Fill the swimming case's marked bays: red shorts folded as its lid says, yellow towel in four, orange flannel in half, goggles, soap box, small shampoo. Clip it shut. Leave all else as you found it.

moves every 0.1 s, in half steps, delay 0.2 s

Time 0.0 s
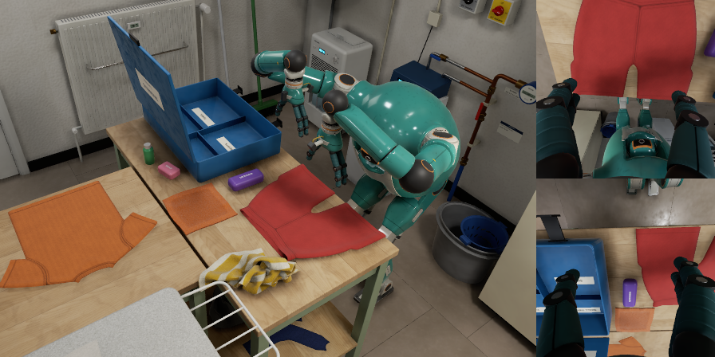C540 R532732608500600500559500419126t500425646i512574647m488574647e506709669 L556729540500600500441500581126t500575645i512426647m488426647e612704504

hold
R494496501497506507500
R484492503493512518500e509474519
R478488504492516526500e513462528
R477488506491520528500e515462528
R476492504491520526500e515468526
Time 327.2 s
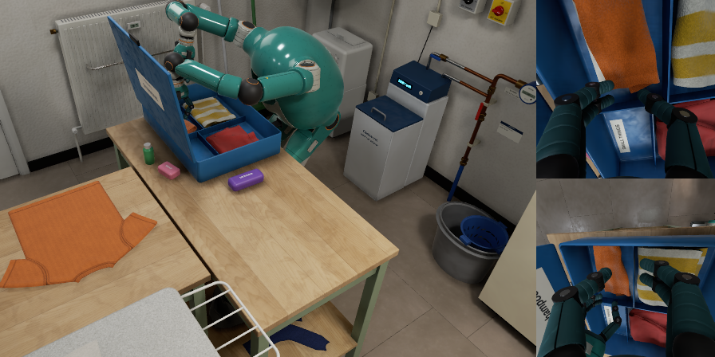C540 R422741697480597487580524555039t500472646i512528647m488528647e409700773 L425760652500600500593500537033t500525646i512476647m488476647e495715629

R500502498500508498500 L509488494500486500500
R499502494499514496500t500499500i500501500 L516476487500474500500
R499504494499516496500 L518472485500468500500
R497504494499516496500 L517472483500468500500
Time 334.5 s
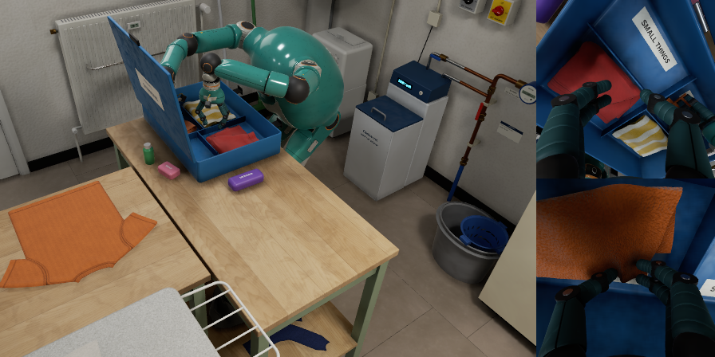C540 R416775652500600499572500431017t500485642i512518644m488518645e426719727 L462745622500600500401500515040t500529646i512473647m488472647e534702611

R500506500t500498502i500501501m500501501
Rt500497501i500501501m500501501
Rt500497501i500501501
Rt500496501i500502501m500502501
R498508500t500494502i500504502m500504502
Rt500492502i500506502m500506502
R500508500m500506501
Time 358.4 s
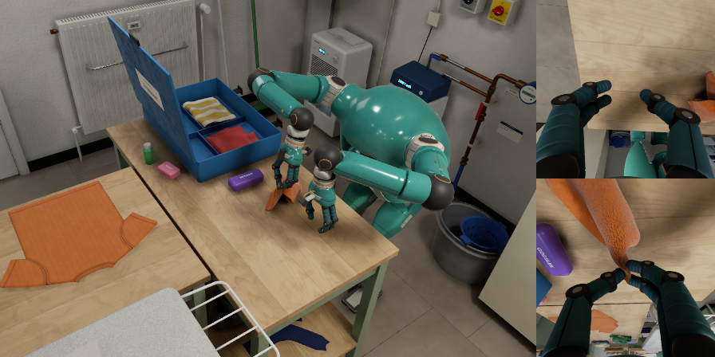C540 R523752547478596483559500419000t500492642i512509645m488508645e504703624 L549745498500600500441500581040t500529646i512473647m488472647e621704486

hold
hold
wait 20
R495508493502500498500e501502496
R489516486505500495500e504504489
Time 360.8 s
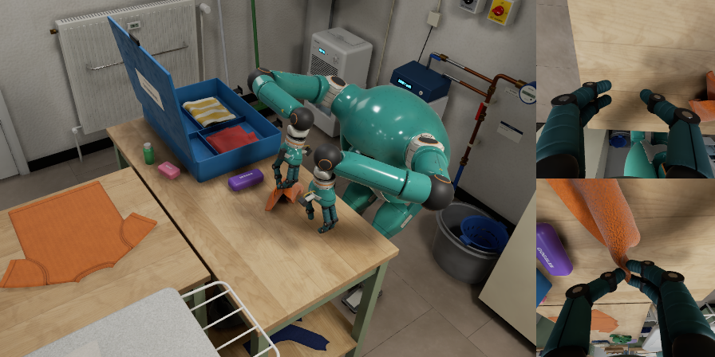C540 R523752547478596483559500419000t500492642i512509645m488508645e504702624 L549745498500600500441500581040t500529646i512473647m488472647e621704486

R487520482505500493500
R489518482505500493500
R487518482505500493500
R486520480503500495500
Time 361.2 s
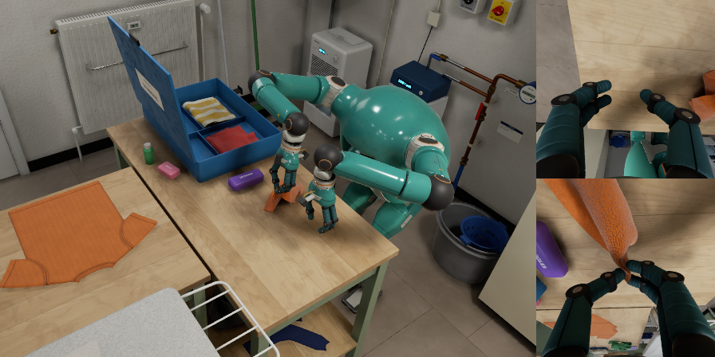C540 R521756543483598487559500419000t500492642i512509645m488508645e505704621 L549745498500600500441500581040t500529646i512473647m488472647e621704486

R484520480503500495500
R484518480503500495500
R487518482505500493500
R487518482505500493500
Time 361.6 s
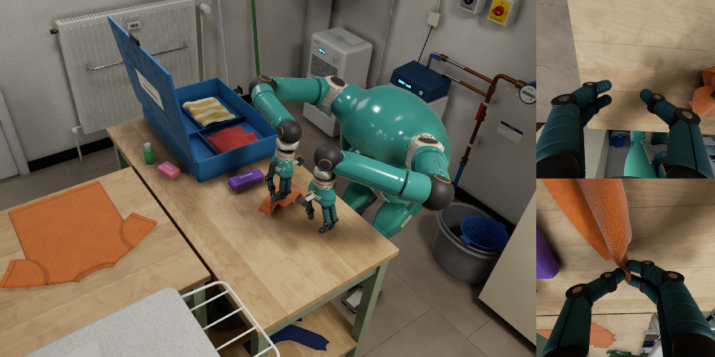C540 R518760540486598490559500419000t500492642i512509645m488508645e506708618 L549745498500600500441500581040t500529646i512473647m488472647e621704486

R489518482503500495500
R489520482504500497500
R487520482503500495500
R485520482503500495500
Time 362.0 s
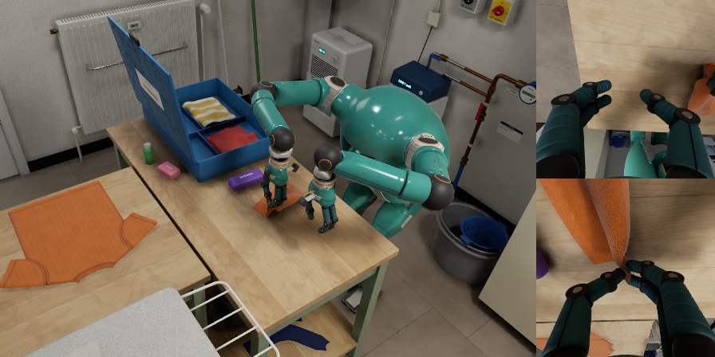C540 R515764536490599493559500419000t500492642i512509645m488508644e508711613 L549745498500600500441500581040t500529646i512473647m488472647e621704486

R485520482501500496500
R487522482501500496500
R489522482503500495500
R491518481504500497500
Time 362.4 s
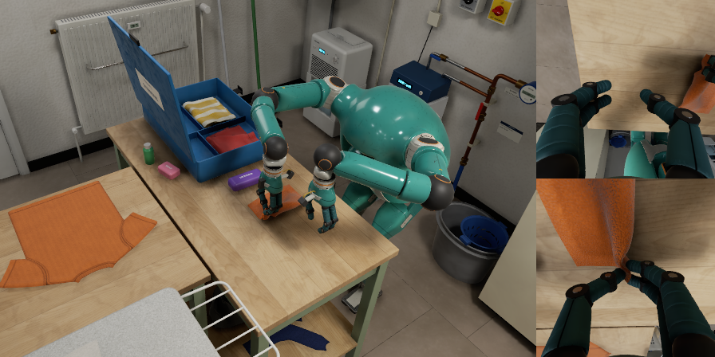C540 R512768532494600495559499419000t500492642i512509645m488508644e509715610 L549745498500600500441500581040t500529646i512473647m488472647e621704486

R494510489
R497504496500500500500
hold
hold
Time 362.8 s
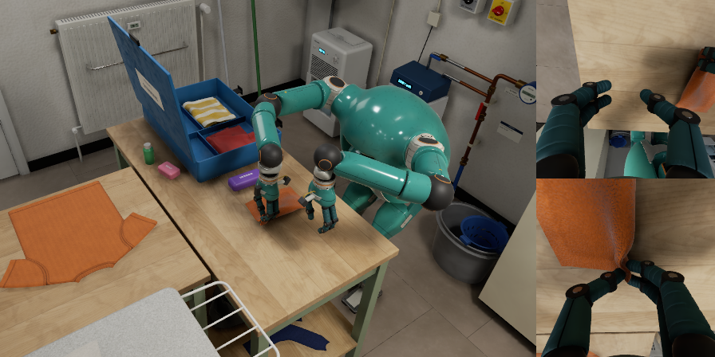C540 R511771530496600496559500419000t500492642i512509645m488508644e511717606 L549745498500600500441500581040t500529646i512473647m488472647e621704486

Rt500524485m500481490
R502500502t500517491i500486493m500487494
Rt500497500i500504500m500505500
R500496502t500475503i500524502m500524502
Rt500469503i500528502m500529502
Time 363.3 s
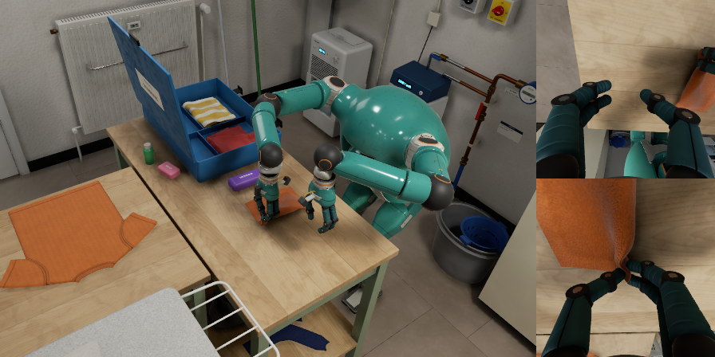C540 R511771530496600496559500419004t500490643i512511645m488511645e511717607 L549745498500600500441500581040t500529646i512473647m488472647e621704486

Ri500523501
Rt500490500i500510500m500510500
Rt500498500
Rt500501500
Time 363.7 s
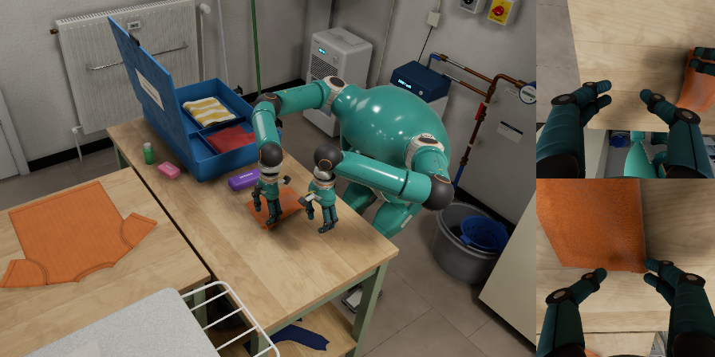C540 R511771530496600496559500419056t500463645i512536647m488536647e511717607 L549745498500600500441500581040t500529646i512473647m488472647e621704486

hold
R500498500 L500500502500498500500t500503500i500497500m500497500
R501486506502492498500 L497502509500488500500
R504470511504484497500 L493502516500476500500t500503500i500496500m500497500
R505462515504482497500 L491502520500470500500t500503500i500496500m500497500
R505462515503482495500e501474504 L493502519500468500500t500503500i500496500m500496500
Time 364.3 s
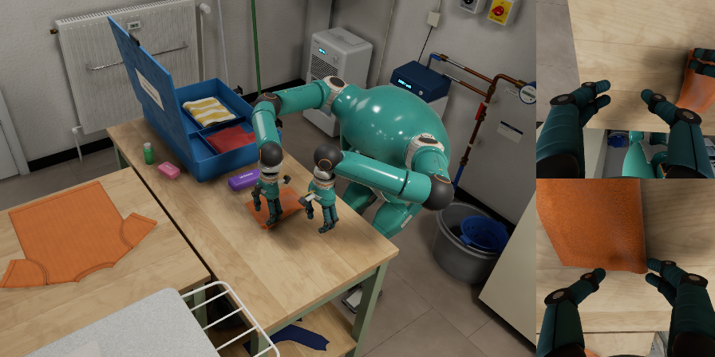C540 R511769531497600497562500422056t500463646i512536647m488536647e511715607 L549745499500600500436500577044t500531646i512470647m488470647e620703487

R502462512503482495500 L493502519500468500500t500504500i500496500m500495500
R500464512504480497500 L491502520500468500500
R499476518504474497500 L490504522500470500500
R499488527502470500500 L492506524500470500500
